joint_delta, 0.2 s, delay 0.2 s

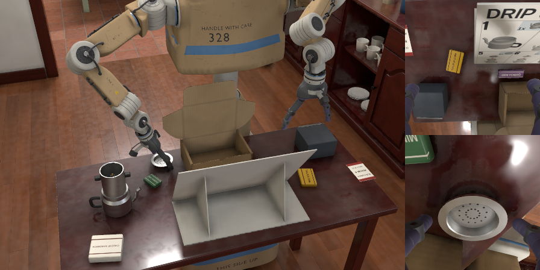R joints 71 64 -123 109 -37 -2 -75, 204 -315 23, -14 35 -93, -93 -37 0, 97, tips 0 -57 146, 0 57 147. L joints 114 -9 -127 53 -71 42 -118, 480 97 299, 0 0 -100, 0 -100 0, 126, tips 0 75 146, 0 -74 147. Torso joints 555. Base. Camera 1451 -526 1091, -76 23 -61, 28 96 0

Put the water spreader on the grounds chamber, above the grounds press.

R500499500495500504498487t500507500i500493500 B500500500
